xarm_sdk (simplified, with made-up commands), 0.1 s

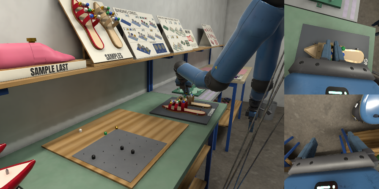R 101 -539 647, 0 0 -100, 0 100 0, 94. L 482 -277 911, 3 -64 -77, -100 -4 0, 11. Base. Camera 82 894 1243, 51 -81 -28, -85 -53 0
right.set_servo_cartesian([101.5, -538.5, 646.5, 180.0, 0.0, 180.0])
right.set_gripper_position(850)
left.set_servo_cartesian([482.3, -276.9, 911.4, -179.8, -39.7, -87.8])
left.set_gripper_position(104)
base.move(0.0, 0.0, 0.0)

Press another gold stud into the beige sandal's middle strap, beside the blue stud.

right.set_servo_cartesian([101.4, -538.5, 646.5, 180.0, 0.0, 180.0])
left.set_servo_cartesian([481.4, -276.4, 906.6, -179.8, -39.7, -87.8])
left.set_gripper_position(0)
base.move(0.0, 0.1, 0.0)
